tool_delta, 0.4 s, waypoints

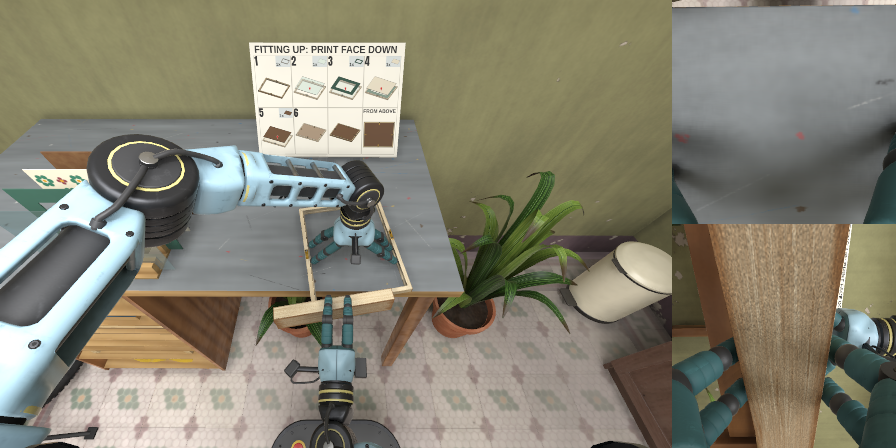R 4 561 227, 3 0 100, 0 -100 0, 47, tips 17 -32 131, 19 32 131, -19 32 131, -19 -32 130. L 35 566 357, -2 100 0, -100 -2 3, 112, tips 19 84 122, 19 -95 113, -19 -88 118, -19 92 115. Base. Head 0 51. Camera 1429, 0 78 62, 100 0 0

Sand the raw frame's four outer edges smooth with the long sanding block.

R492501505500502500486t501522494i501466487m501465487r501534488 L506498507501501496500t501515483i500490484m500470454r500526457 B500500500 E499499
